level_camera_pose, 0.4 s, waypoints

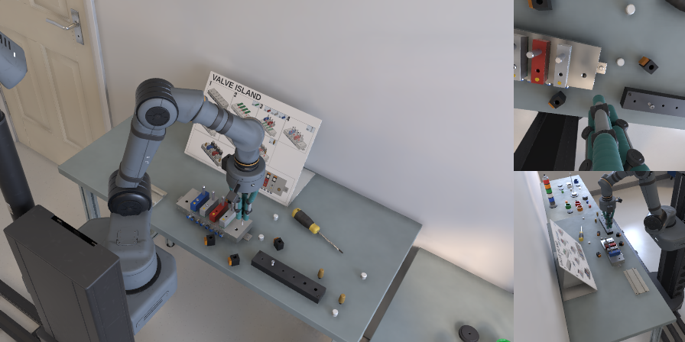R 42 1098 956, 1 100 0, 93 -1 37, 8. Base. Camera 2087, 5 69 72, 100 -7 0
R511774489501600500593499537008 B500500500

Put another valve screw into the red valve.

R498773500500600500550500586005
